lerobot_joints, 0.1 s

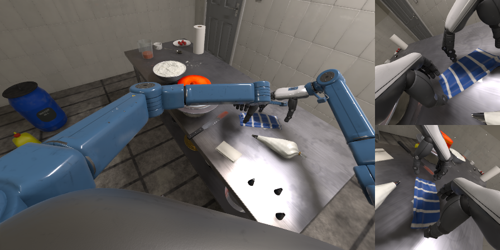R joints 54 34 -33 62 82 -85 -57, 854 -323 53, -6 6 -100, 36 93 3, 123, tips 21 -6 177, 30 139 178, 5 139 178, -18 139 173, -40 139 150. L joints 73 6 -85 82 34 -83 80, 807 -160 58, 5 0 -100, -100 -5 -5, 74, tips 22 -20 177, 30 -114 178, 6 -115 178, -18 -116 173, -39 -118 155. Torso joints 381. Camera 137 15 653, 65 16 -75, 23 -97 0
{"right_j1.pos": 54.2, "right_j2.pos": 33.7, "right_j3.pos": -33.4, "right_j4.pos": 62.3, "right_j5.pos": 82.3, "right_j6.pos": -85.1, "right_j7.pos": -56.5, "right_grip.pos": 91, "right_thumb_x.pos": 20.8, "right_thumb_y.pos": -6.0, "right_thumb_z.pos": 176.6, "right_index_x.pos": 30.2, "right_index_y.pos": 138.8, "right_index_z.pos": 178.2, "right_middle_x.pos": 5.4, "right_middle_y.pos": 138.7, "right_middle_z.pos": 178.4, "right_ring_x.pos": -17.6, "right_ring_y.pos": 139.4, "right_ring_z.pos": 172.7, "right_little_x.pos": -39.6, "right_little_y.pos": 139.0, "right_little_z.pos": 150.2, "left_j1.pos": 73.2, "left_j2.pos": 5.8, "left_j3.pos": -85.0, "left_j4.pos": 81.9, "left_j5.pos": 33.6, "left_j6.pos": -82.8, "left_j7.pos": 80.1, "left_grip.pos": 54, "left_thumb_x.pos": 21.5, "left_thumb_y.pos": -19.6, "left_thumb_z.pos": 176.8, "left_index_x.pos": 29.8, "left_index_y.pos": -113.7, "left_index_z.pos": 178.3, "left_middle_x.pos": 6.1, "left_middle_y.pos": -115.1, "left_middle_z.pos": 177.9, "left_ring_x.pos": -17.8, "left_ring_y.pos": -116.5, "left_ring_z.pos": 172.7, "left_little_x.pos": -38.8, "left_little_y.pos": -118.5, "left_little_z.pos": 155.1, "t1.pos": 381.4}

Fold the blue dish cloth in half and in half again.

{"right_j1.pos": 56.6, "right_j2.pos": 32.1, "right_j3.pos": -34.9, "right_j4.pos": 58.9, "right_j5.pos": 82.1, "right_j6.pos": -88.0, "right_j7.pos": -59.4, "right_grip.pos": 100, "right_thumb_x.pos": 21.8, "right_thumb_y.pos": -15.1, "right_thumb_z.pos": 175.6, "right_index_x.pos": 30.2, "right_index_y.pos": 147.1, "right_index_z.pos": 177.2, "right_middle_x.pos": 5.4, "right_middle_y.pos": 148.1, "right_middle_z.pos": 177.8, "right_ring_x.pos": -17.7, "right_ring_y.pos": 149.0, "right_ring_z.pos": 172.7, "right_little_x.pos": -39.6, "right_little_y.pos": 146.5, "right_little_z.pos": 146.1, "left_j1.pos": 73.0, "left_j2.pos": 5.3, "left_j3.pos": -85.1, "left_j4.pos": 81.9, "left_j5.pos": 32.8, "left_j6.pos": -83.2, "left_j7.pos": 81.1, "left_grip.pos": 55, "left_thumb_x.pos": 21.1, "left_thumb_y.pos": -17.9, "left_thumb_z.pos": 176.8, "left_index_x.pos": 29.8, "left_index_y.pos": -115.4, "left_index_z.pos": 178.2, "left_middle_x.pos": 6.1, "left_middle_y.pos": -115.6, "left_middle_z.pos": 177.9, "left_ring_x.pos": -17.9, "left_ring_y.pos": -116.7, "left_ring_z.pos": 172.7, "left_little_x.pos": -38.7, "left_little_y.pos": -118.3, "left_little_z.pos": 155.1, "t1.pos": 381.4}
